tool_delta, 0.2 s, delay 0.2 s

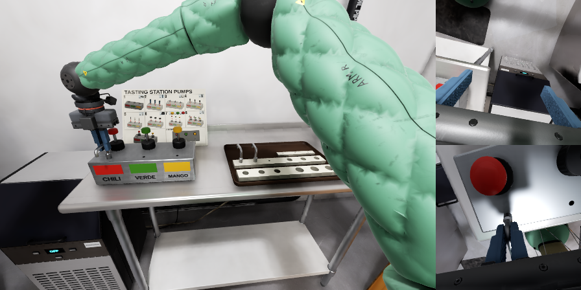R -371 265 494, -1 100 0, 100 1 9, 9. L -549 142 278, 0 100 0, -99 0 -10, 110. Base. Head -6 27. Camera 1343, 0 46 89, 100 -1 0

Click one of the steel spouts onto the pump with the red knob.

R500500505500500500526 L499500500 B500500500 E501500
